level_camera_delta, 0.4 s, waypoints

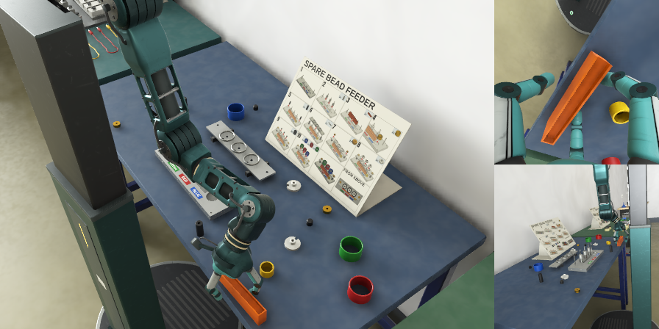R -48 1049 683, 0 100 0, 79 0 61, 74, tips 0 -45 152, 39 23 153, -39 22 153. Base. Camera 1078, -1 69 73, 100 1 0

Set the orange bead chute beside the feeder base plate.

R501500496500500500501t500500500i501500500m500500500 B500500500
